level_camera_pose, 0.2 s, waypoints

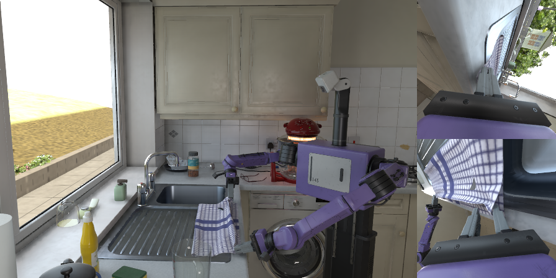R 120 583 1755, -3 75 -66, 2 67 75, 31. L 116 606 1216, -83 40 39, -36 -92 17, 2. Camera 634, 0 15 99, 100 0 0
R530646689497575434502567575031 L529651554417540539464408517002

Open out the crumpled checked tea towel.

R530645690497575434502567575031 L529652554417541539463409517000
